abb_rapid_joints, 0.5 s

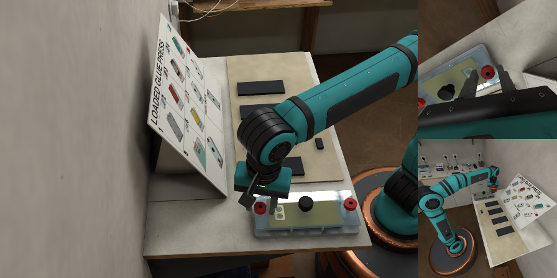R joints -48 1 94 0 85 132, 475 451 54, 0 0 -100, 100 9 0, 40. Camera 380 974 832, 25 -64 -73, -95 -31 -5
MoveAbsJ [-47.5,1.3,93.8,-0.3,84.7,132.4], vmax, fine, tool0;
g_MoveTo 40.3;

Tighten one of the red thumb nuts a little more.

MoveAbsJ [-47.5,1.3,91.9,-0.2,86.7,130.7], vmax, fine, tool0;
